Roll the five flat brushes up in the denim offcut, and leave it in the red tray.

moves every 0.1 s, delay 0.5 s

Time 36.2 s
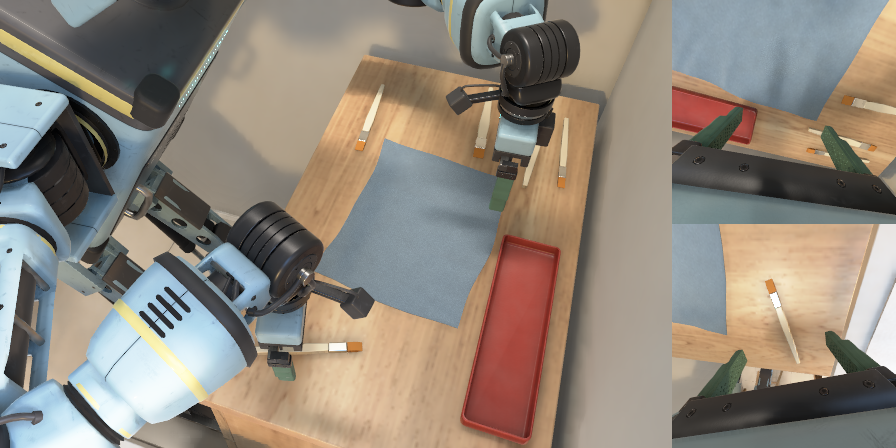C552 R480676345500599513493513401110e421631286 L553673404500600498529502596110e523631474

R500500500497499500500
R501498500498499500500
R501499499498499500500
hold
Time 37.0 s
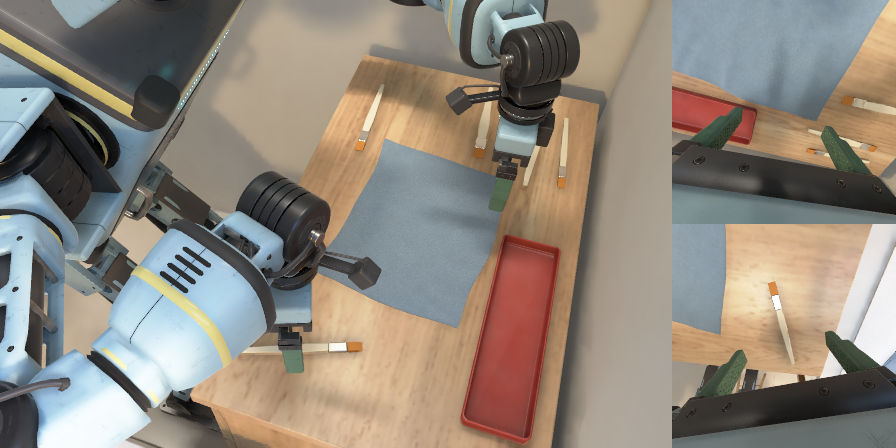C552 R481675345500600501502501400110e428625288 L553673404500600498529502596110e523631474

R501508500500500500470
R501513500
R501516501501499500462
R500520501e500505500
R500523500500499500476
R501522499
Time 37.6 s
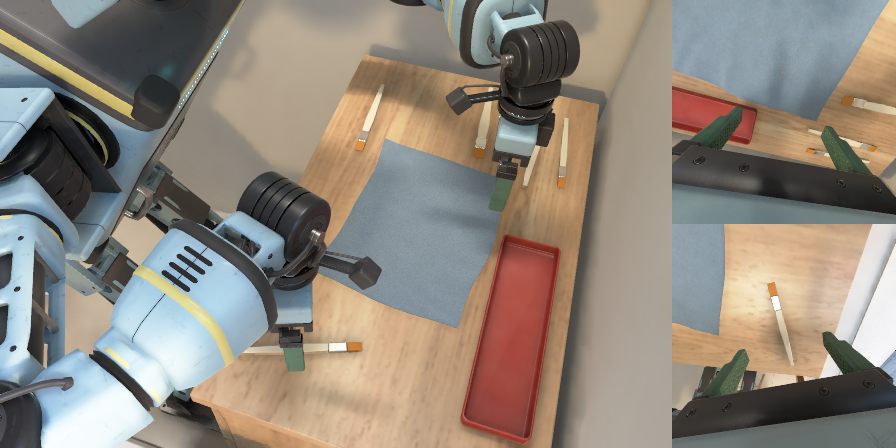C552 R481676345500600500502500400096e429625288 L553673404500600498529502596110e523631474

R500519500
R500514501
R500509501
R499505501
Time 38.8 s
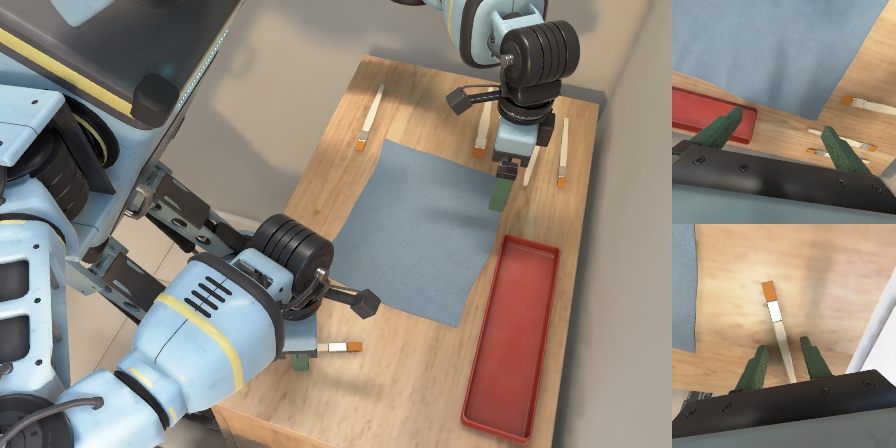C552 R481692346500600501504501400045e430631288 L553673404500600498529502596110e523631474

R499503500
R499503500
R500502499
R500502499
R499502500
R499502500
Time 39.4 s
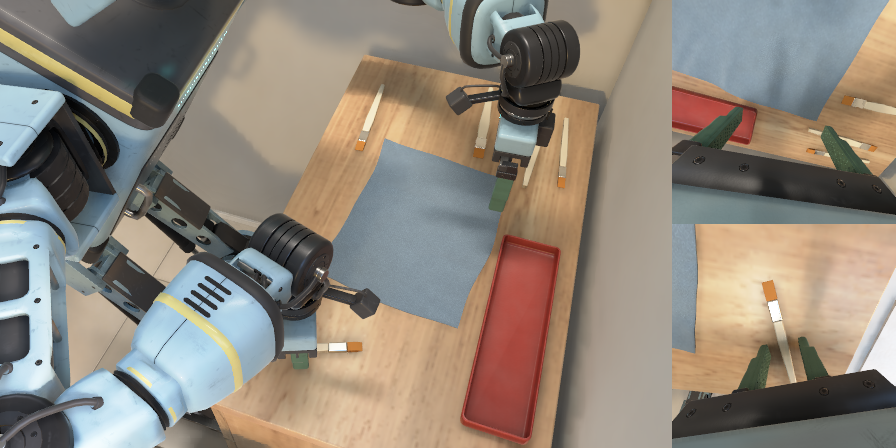C552 R481693346500600501504500400040e430631288 L553673404500600498529502596110e523631474

R500502500
R500502500
R500500500
hold
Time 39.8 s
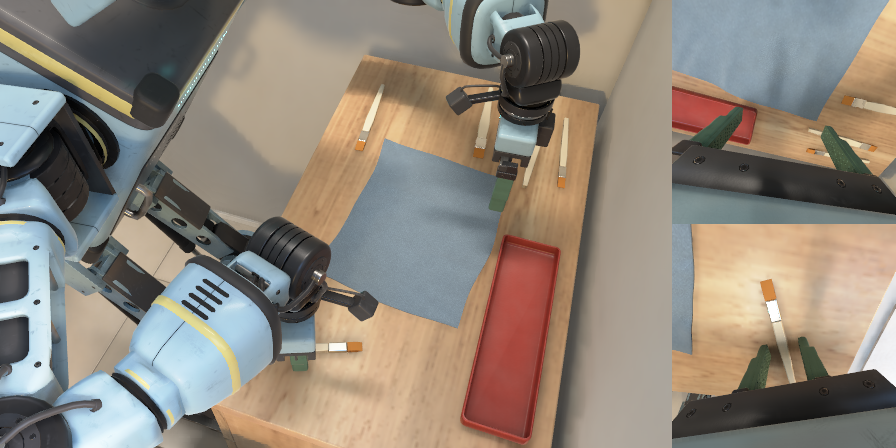C552 R481694346500600501504501400040e429631288 L553673404500600498529502596110e523631474

hold
hold
hold
hold
R500500500500500500460
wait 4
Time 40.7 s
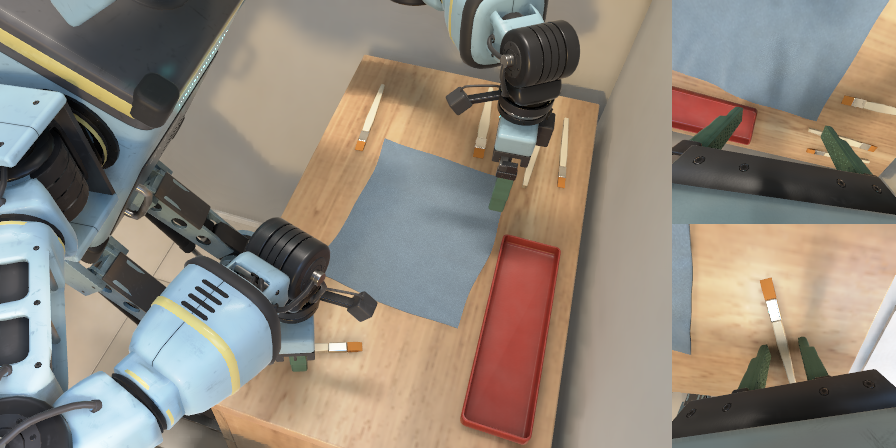C552 R481694346500600501504501400040e429632288 L553673404500600498529502596110e523631474

hold
hold
hold
R500495500 L501499502500498500500
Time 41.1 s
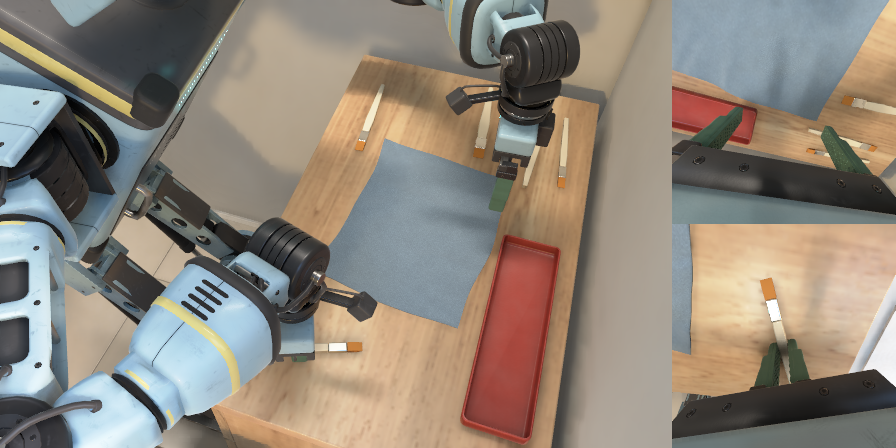C552 R481694346500600501504501400012e429632288 L553673404500600498529502596110e523631474

R500488500 L503498504500495500494
R500482500 L505497506500492499500
R501478501 L506496507501490499490
R504476504500501501500 L507495509501488499500
R509478508500502500500 L509494511501487499495
R515487516500504500500 L511494513501486498500
R520495522500506500500 L511494513500485498494
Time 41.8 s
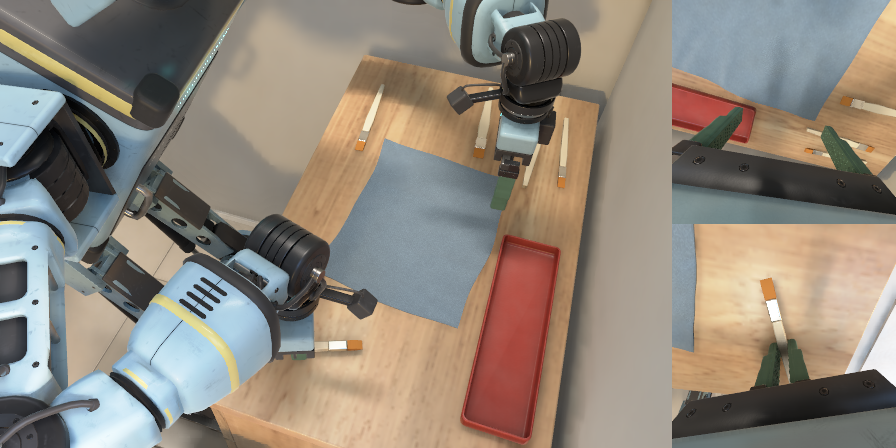C552 R481692346501600501504501400012e429631288 L553672405500600498525502597108e523631475

R522500525500506500500e536493515 L510495512500485499500
R523502526500506500500 L510494511501485499495
R523500527500506500500 L509494511501485499500
R523499528500506500500 L509494511501485498494
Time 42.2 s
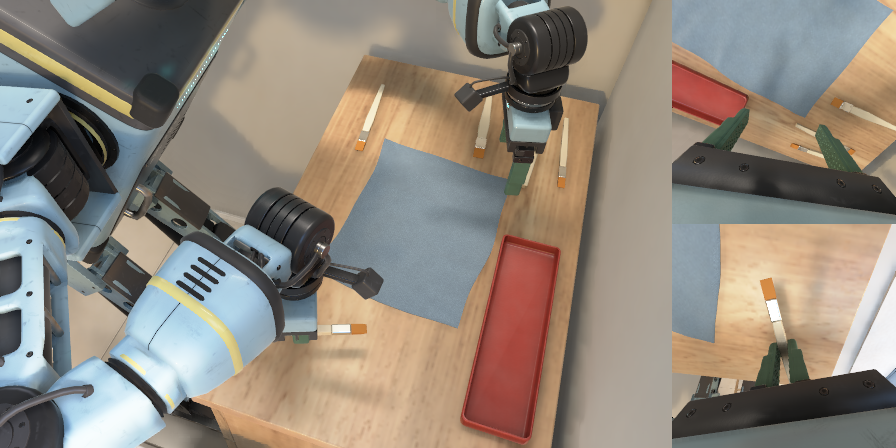C552 R483682347500600501502501400012e431627289 L556670409502600500508500600093e523629477

R525500529500506500500 L510495511501485498500
R526501529501506499500 L510495511501486498494
R524500530501506499500e529496525 L510495511501486499500
R523499530500506500500 L509495511501485499494
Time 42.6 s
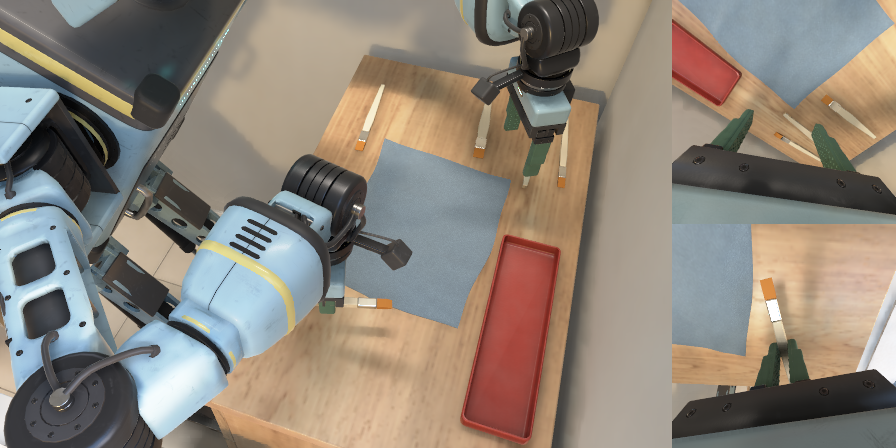C552 R492681358500600500493500400012e446625295 L561668414504600501485499599082e524628480

R523499529500506500500 L509494511500485498500
R523499528500507500500 L510493512500485498495
R522500527500507499500 L509494512501485499500
R521500527500506499500 L509494512501485499494
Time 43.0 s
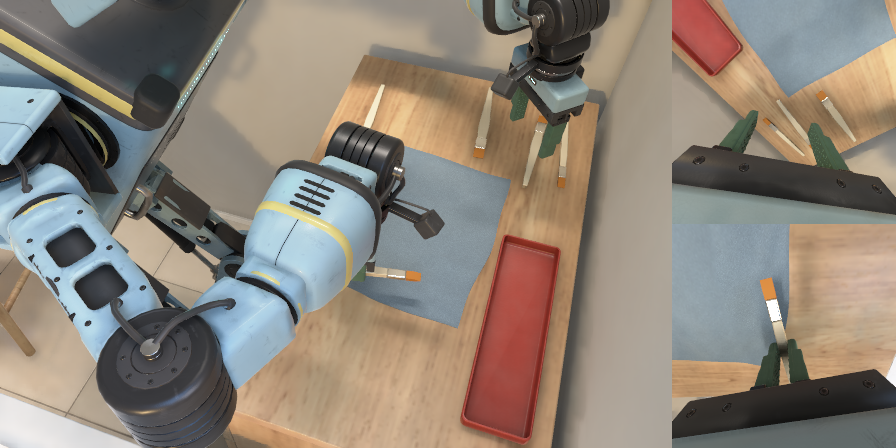C552 R502681370500600500484500401012e461624305 L565665419506600504464499593070e524626481

R521500527500506500500e518498528 L509494512501486498500
R522501527500506500500 L509494512501486498495
R522502527500506499500 L508494512501485499500
R521504527500506499500 L508495511501485499494
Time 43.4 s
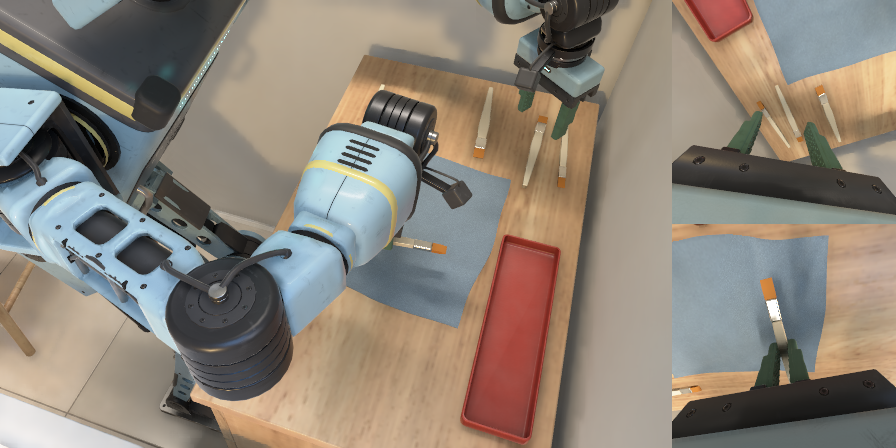C552 R512681383499600500474500403012e472623317 L569663424507600506443499582059e524625483

R518508525501505500500 L509494511501485498500
R513513521501503500500 L509494511501486498496
R509517515e506507516 L509495510500487499500
R505520510 L507495508500489499500
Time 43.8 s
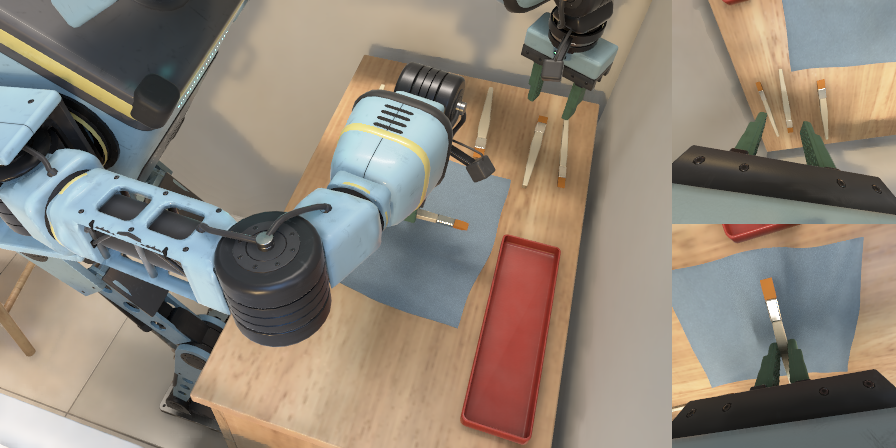C552 R522681395499600500465500406012e480623330 L573660429507599509427499568048e524623483

R503518506 L505497506501492499500
R502515504 L503499503501495499500
R501507503 L502499501500497499500
R500502501 L501499501500499500503
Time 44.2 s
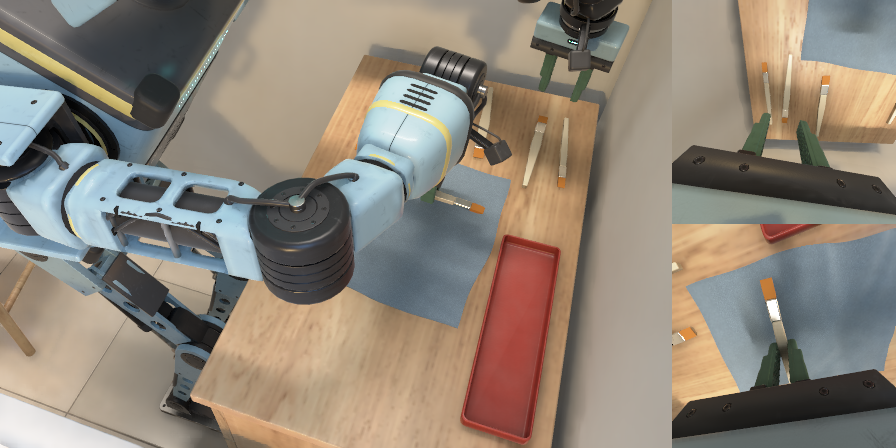C552 R529684406499600501459500409012e486626342 L577658434507599512413500550038e523621483

hold
hold
L500500499500500500495
hold
